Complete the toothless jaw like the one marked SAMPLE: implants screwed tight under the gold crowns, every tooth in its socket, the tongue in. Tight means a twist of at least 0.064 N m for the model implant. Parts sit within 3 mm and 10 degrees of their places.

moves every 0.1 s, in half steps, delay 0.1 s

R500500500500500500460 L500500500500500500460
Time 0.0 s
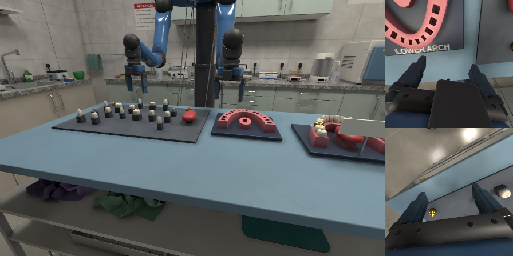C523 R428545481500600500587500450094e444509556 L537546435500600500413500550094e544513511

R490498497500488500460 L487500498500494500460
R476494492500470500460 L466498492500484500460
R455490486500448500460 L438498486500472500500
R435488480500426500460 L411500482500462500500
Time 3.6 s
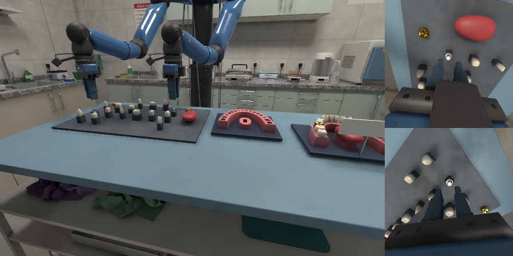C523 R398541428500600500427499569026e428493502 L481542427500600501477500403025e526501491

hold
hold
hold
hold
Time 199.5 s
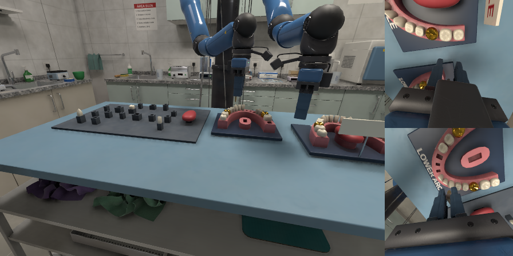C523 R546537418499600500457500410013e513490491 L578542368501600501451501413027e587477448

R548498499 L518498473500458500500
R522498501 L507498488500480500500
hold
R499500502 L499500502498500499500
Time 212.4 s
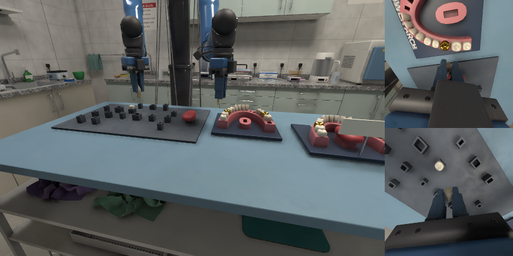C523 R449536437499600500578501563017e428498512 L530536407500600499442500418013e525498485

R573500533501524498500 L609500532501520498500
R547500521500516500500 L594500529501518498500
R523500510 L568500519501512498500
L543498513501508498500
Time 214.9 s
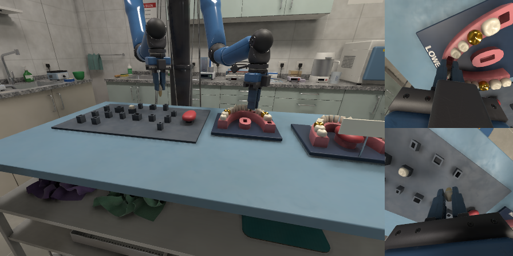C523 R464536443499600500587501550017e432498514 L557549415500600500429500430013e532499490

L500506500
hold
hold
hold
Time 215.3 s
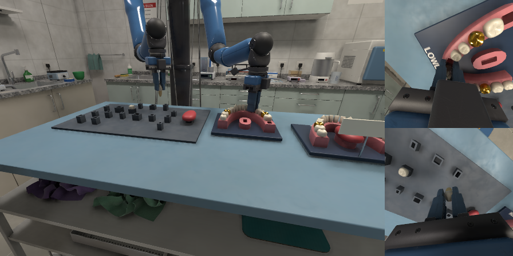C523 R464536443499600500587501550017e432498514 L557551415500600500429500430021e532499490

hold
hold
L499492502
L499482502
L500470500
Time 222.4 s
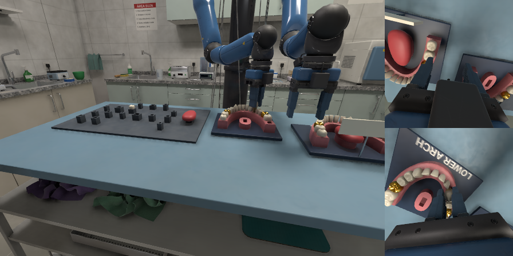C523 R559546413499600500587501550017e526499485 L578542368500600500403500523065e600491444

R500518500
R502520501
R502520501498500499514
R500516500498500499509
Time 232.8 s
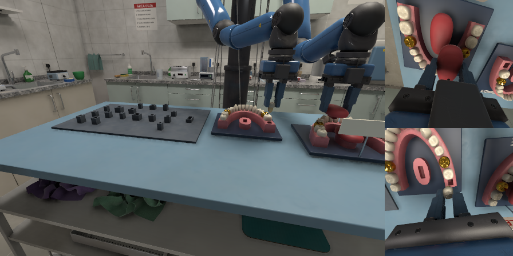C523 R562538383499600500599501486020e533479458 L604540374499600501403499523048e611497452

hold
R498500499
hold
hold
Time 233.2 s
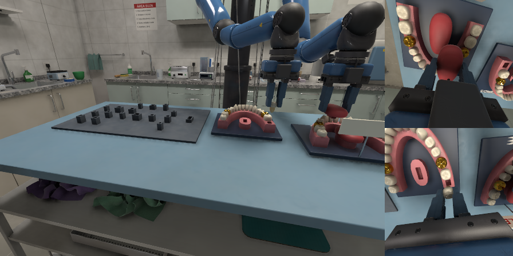C523 R562538383500600500599500485020e534479458 L603540374500600501403500523048e611497452

R500508500
R498518499
R498526499
R498530499
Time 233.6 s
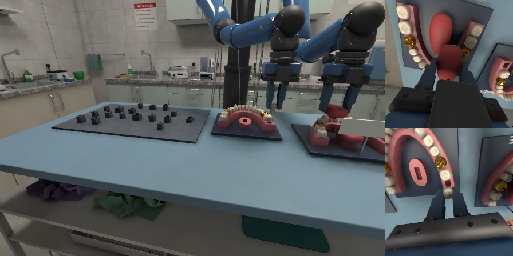C523 R562540383500600500599500485020e534478457 L603540374500600501403499523048e611497452

R500530500
R500524500
R500516500
R500508500
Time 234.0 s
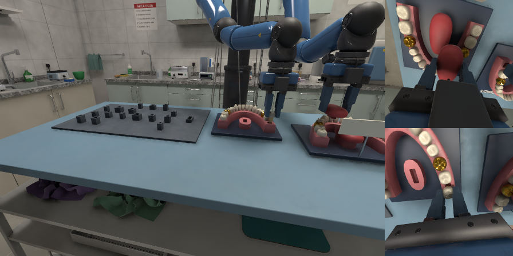C523 R562547383500600500599500485020e534477457 L603540374500600501403499523048e611497452

hold
R499500502
hold
hold
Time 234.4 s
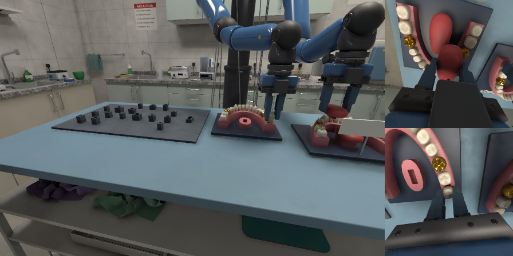C523 R562548383500600500599500485020e534477457 L603540374500600501403499523048e611497452

R501506498
R503512500
R502512501
R500514500500500500515
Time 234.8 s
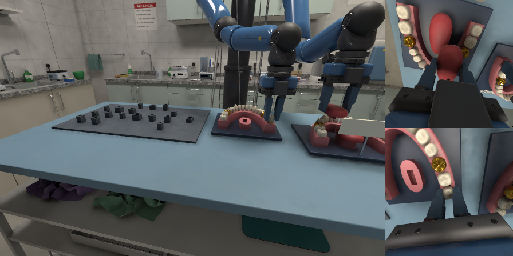C523 R562549383500600500599500485020e534477456 L603540374500600501403500523048e611497452

R501512498500500500509
R501506498
hold
hold
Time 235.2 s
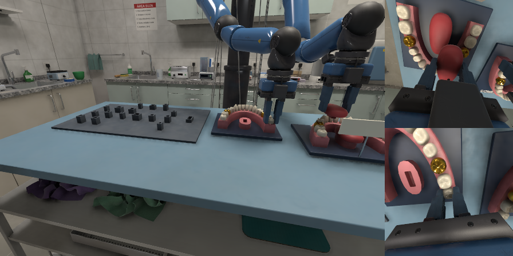C523 R562551383500600500599500485024e535476455 L603539374500600501403500523048e611497452

hold
hold
hold
hold
hold
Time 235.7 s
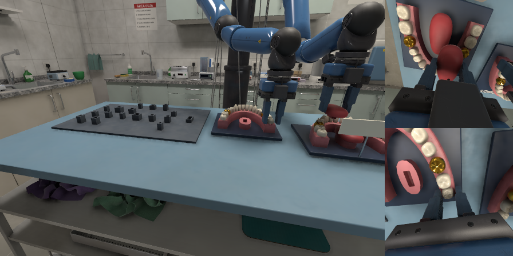C523 R562551382500600500599500485029e535476455 L603540374500600501403499523048e611497452

R499490502
R499480502498500499500 L500498500498500499500
R500470500
R502464501
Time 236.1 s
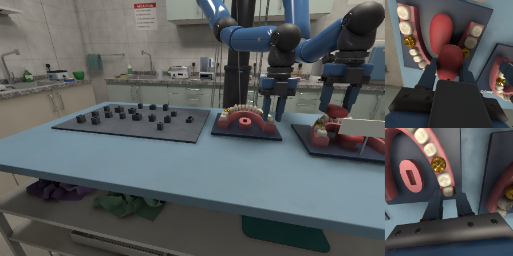C523 R562548383500600499599500485029e534478457 L603539374500600500403500523048e611497452

R502464501
R496474502 L499500502
R477486497502504501500 L481500508
R455496493500508500500 L458498516
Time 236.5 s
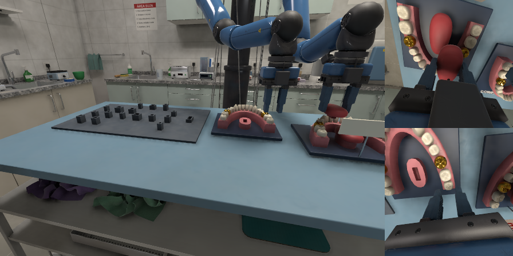C523 R561542383500600499599500484029e533478458 L603540375500600500403500523048e611497452

R427498487500514500500 L428498526
R401500485500520500500 L405498533
R385500483500522500500 L390498539500502500500
R378500482500524500500 L385496543
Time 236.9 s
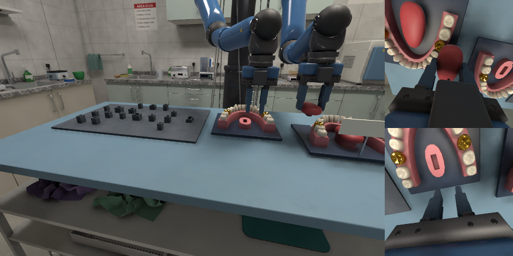C523 R540542379500600500595500470029e523481458 L582539382501600500403501523048e604499457

R377498480500526500500 L385498543
R380500479500524500500 L386498541
R389498481499522502500 L394498537
R402498483499520502500 L406498534
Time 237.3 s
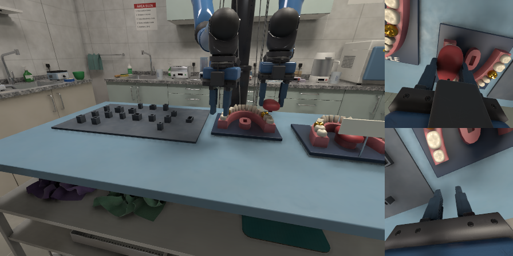C523 R513542375500600499588499453029e511480455 L557539391501600500403501524048e595498459

R426500489500514500500 L431498525
R452498494500510500500 L455498516
R478498496 L478498509
hold
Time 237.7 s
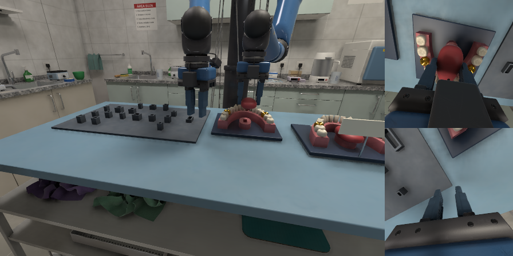C523 R501542373501600499584499446029e506478453 L546539395501600500403501524048e591497460

hold
hold
hold
hold
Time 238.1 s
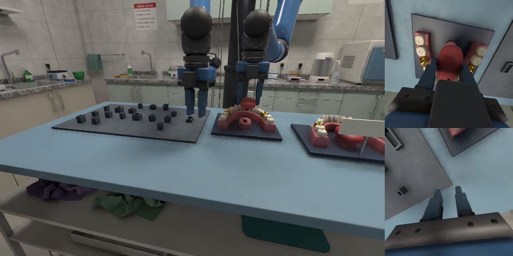C523 R502542373500600499584499446029e506478453 L546539395500600500403500524048e590497460

hold
L499498502
hold
hold
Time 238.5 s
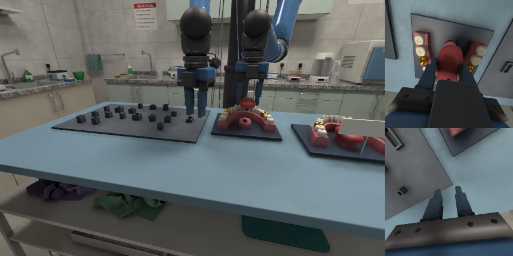C523 R502542373500600499584499446029e506478453 L546539395500600500403500524048e590497460

L500510500
L500522500
L500532500
L500538500
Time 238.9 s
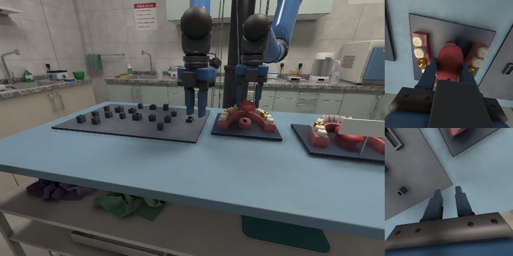C523 R502542373500600499584499446029e506478453 L546542395500600500403500524048e590497460

L500538500
L499530502
L499520502
L500512500
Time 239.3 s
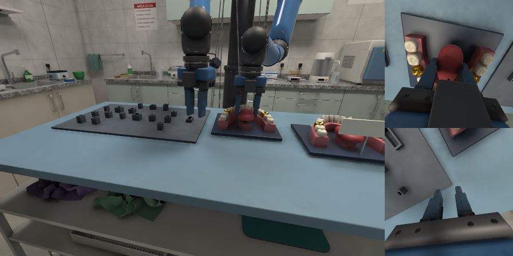C523 R502542373500600499584499446029e506478453 L545550395500600500403500524048e591497461

L500504500
hold
hold
L500504500
L500510500500500500514
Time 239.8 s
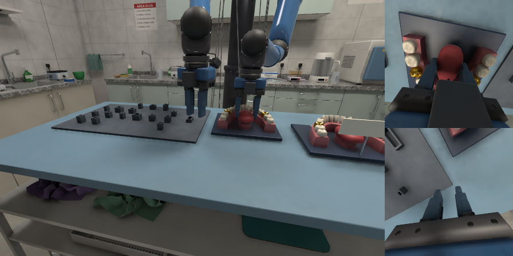C523 R502542373500600499584499446029e506478453 L545551395500600500403500524048e591498461

L500508500500500500509
L500504500
L500502500
hold
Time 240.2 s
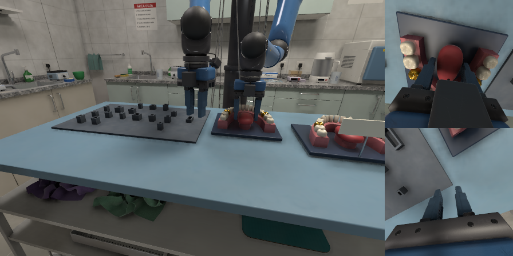C523 R502542373500600499584499446029e506478453 L545553395500600500403500524057e591498461

hold
hold
hold
L500486500
L500472500
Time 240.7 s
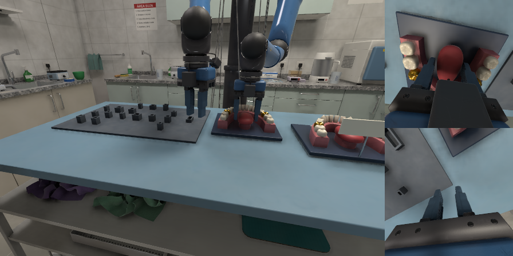C523 R502542373500600499584499446029e506478453 L545553395500600500403500524057e591498461

L500456500
L504446501502498501500
L522450501502494501500
L543464500500490500500
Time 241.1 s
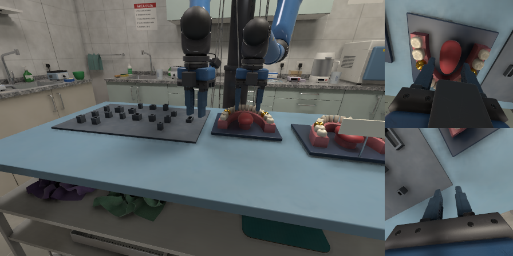C523 R502542373500600499584499446029e506478453 L546543395499600500403499522057e591497460

L572480502500484500500
L593494503500480500500
L600500503500478500500
L594500501501480498500
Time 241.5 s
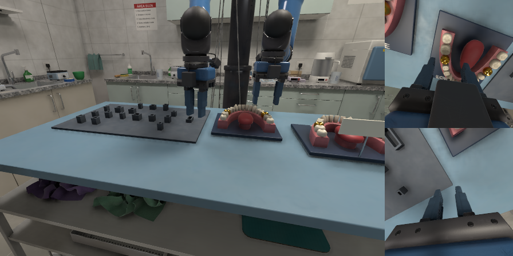C523 R502542373500600499584499446029e506478453 L563539395499600500400499510057e598500464

L570502500501484498500
R499500502 L544502501501488498500
L522500501
hold
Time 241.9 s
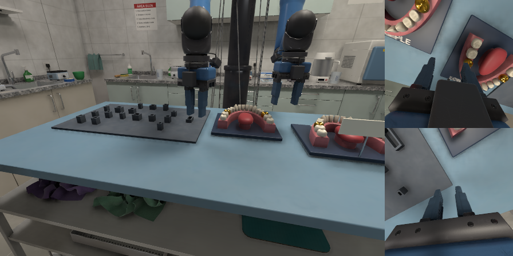C523 R502542373500600499584499446029e506478453 L577539395499600501400499498057e604503467

hold
hold
hold
hold
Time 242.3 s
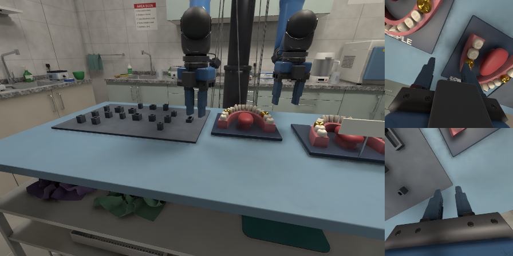C523 R502542373500600499584499446029e506478453 L577539395500600501400500498057e604503467

hold
hold
hold
hold
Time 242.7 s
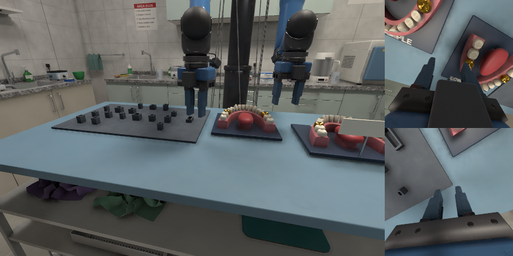C523 R502542373500600499584499446029e506478453 L577539395500600501400500498057e604503467

hold
hold
hold
hold
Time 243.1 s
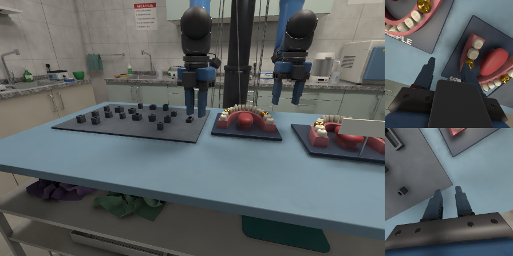C523 R502542373500600499584499446029e506478453 L577539395500600501400500498057e604503467

done
